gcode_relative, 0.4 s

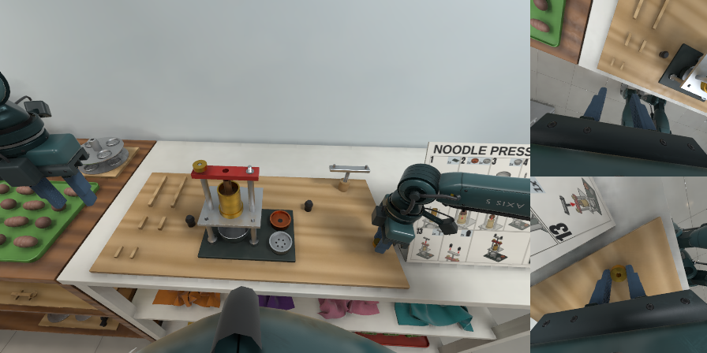R 377 -323 40, 0 0 -100, -92 39 0, 27. L 401 311 243, 1 0 -100, 3 -100 0, 42. Base. Camera 112 -7 539, 73 -7 -68, -9 -100 0

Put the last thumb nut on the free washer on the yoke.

T1 G91 G1 X0.0 Y-0.1 Z11.4 A0.0 B0.0 C0.0 S16.8
